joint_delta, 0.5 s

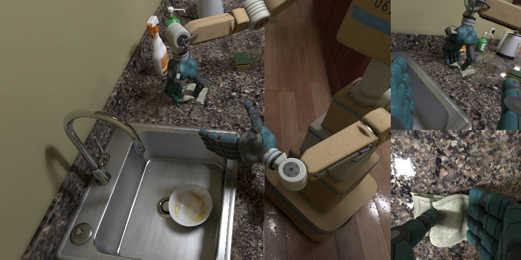R joints 33 35 61 -147 96 -142, 571 -484 902, 1 0 -100, 71 -71 0, 49, tips 0 -42 180, 43 33 183, 14 33 183, -14 33 183, -43 33 183. L joints 48 -4 26 91 -74 -5, 595 -168 989, 0 -99 -11, -97 -2 23, 156, tips 0 97 180, 43 -93 183, 14 -93 183, -14 -93 183, -43 -93 183. Torso joints 636. Camera 974 258 1650, -32 -56 -77, -81 58 -8

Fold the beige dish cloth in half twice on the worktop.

R493496511494501504498t500502500i500502500m500502500r500502500l500502500 L501500500500500500500
